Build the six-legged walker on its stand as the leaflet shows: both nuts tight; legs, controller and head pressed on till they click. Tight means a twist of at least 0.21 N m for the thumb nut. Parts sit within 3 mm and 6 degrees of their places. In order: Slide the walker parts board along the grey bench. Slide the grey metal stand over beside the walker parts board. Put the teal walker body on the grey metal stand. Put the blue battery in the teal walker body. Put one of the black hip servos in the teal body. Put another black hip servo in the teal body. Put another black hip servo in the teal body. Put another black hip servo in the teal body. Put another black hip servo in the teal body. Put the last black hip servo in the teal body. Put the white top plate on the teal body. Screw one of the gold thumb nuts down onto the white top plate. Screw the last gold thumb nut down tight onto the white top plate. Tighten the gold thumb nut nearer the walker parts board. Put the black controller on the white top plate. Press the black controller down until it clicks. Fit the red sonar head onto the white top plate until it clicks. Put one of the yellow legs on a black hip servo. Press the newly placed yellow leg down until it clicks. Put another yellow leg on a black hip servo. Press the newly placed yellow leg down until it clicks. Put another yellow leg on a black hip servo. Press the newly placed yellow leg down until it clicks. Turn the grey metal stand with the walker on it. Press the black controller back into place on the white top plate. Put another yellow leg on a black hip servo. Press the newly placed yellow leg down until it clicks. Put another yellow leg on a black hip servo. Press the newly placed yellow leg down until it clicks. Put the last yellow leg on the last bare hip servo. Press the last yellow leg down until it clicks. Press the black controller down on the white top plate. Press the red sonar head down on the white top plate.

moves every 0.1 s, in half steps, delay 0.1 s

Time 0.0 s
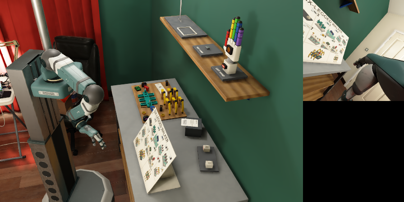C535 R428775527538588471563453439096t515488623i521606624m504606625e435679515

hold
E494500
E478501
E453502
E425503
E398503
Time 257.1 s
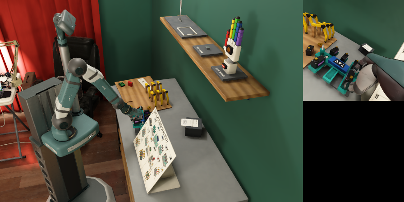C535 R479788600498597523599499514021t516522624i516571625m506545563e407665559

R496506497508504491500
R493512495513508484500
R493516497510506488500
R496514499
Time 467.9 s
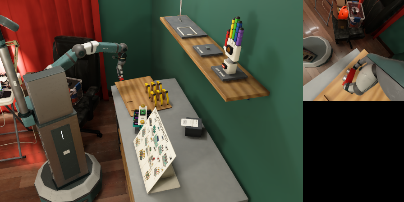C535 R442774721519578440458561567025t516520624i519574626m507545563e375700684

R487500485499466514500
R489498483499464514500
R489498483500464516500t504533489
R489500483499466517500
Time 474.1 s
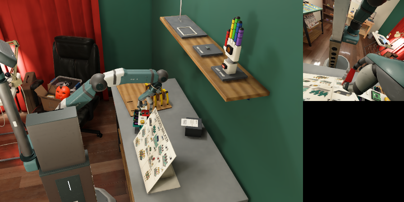C535 R496744567510595471403515517025t519520624i519574626m507545563e433688559

B500500487
B501500472
B500500456
R501500494 B500500444
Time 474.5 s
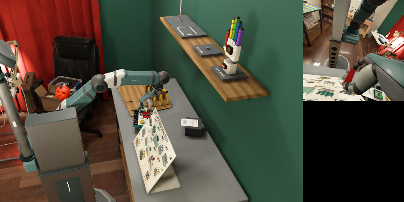C535 R497744562509595470403515520025t519520624i519574626m507545563e434688555

B500500435
B500500431
B500500429
B500500432
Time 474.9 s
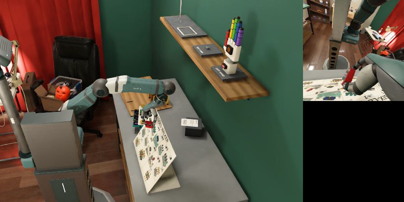C535 R502744538503595470409515538025t519520624i519574626m507545563e439688544

B500500439
B500500451
B500500464
B500500479
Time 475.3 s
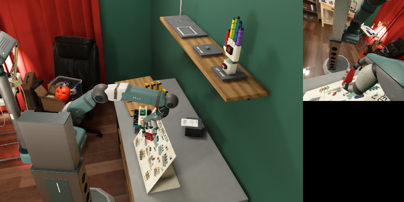C535 R502744514498595470417515554025t519520624i519574626m507545563e441688532

R499498504
hold
R501500504
hold
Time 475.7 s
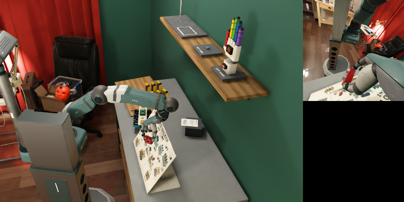C535 R501743510496595470419515557025t519520624i519574626m507545563e441688529

R500500500
hold
hold
hold
R498502520500496500500
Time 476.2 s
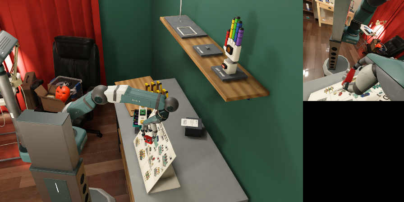C535 R501744510496595470419515557025t519520624i519574626m507545563e441688529

R495506542498494502500
R492508564498490502500
R488510577498486502500
R487512591498484502500
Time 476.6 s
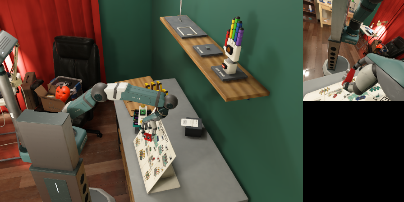C535 R500745518497595469417515553025t519520624i519574626m507545563e439686534

R485514601496482501500
R487516603498480502500
R485514601498480502500
R486514599498480502500
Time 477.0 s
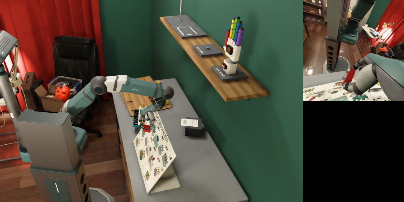C535 R498748540500594466410515541025t519520624i519574626m507545563e437683545

R486516599496480501500
R488516599496482501500
R488516599496480501500
R487516601498480502500
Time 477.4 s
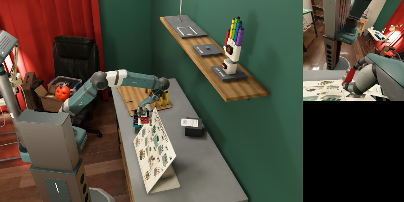C535 R495751562504593463405515527025t519520624i519574626m507545563e435683556

R487514601496480500500
R488516599496482500500
R488516599496482500500
R487516601496482500500
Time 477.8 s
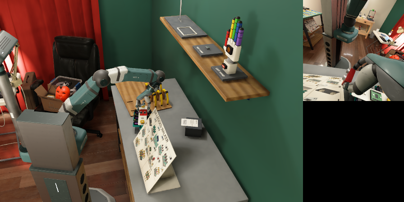C535 R492754585510592461402515512025t519520624i519574626m507545563e435688569

R488522597496484500500
R490546577498488500500
R493570554498490500500
R499578526
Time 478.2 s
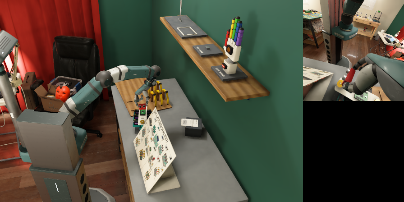C535 R489760606514590460401516501025t519520624i519574626m507545563e436697581

R501574506
R500558496
R500542496
R502520498t502533490i501466488
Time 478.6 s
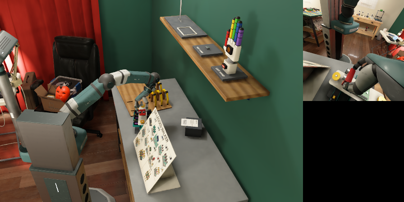C535 R488776609515590459401515498025t519520624i519574626m507545563e438703585

hold
R500500500
hold
R500500500
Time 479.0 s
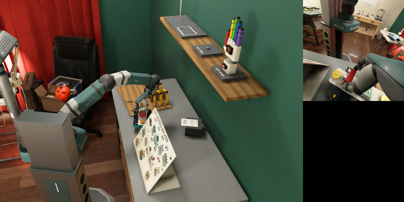C535 R489778609515590460401516499025t519520624i514574625m507545563e439704585

hold
Rt500533490i506467489
hold
hold
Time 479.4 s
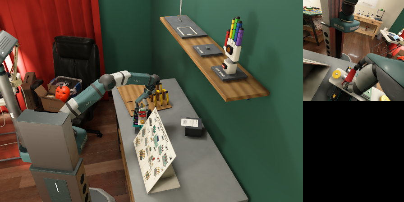C535 R489779609515590460401516498025t519520624i517574625m507545563e439704585

R500502500502496500500
R498504500504494502500
R498504500506492503500
R498502500506492501500
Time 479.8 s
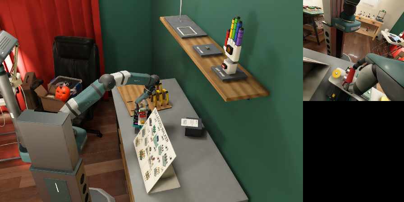C535 R488779609515591462401515496025t516520624i520574626m507545563e439704585

R500502500506492501500
R500504500506492503500
R500508500506492503500
R500510500504494500500
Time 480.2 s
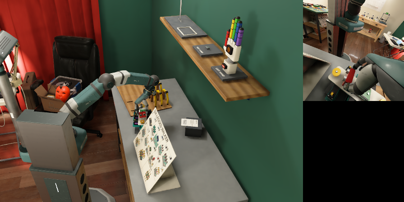C535 R488780609516593467401514490025t516520624i520574626m507545563e438702584

R500508498t505533490i500466488
R502504500
hold
R500504502
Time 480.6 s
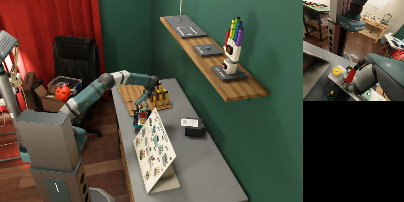C535 R489781609516594469402514489025t519520624i515574625m507545563e438702584

R498504502
R498504502
R498504500t499534490i505468489
R498504498
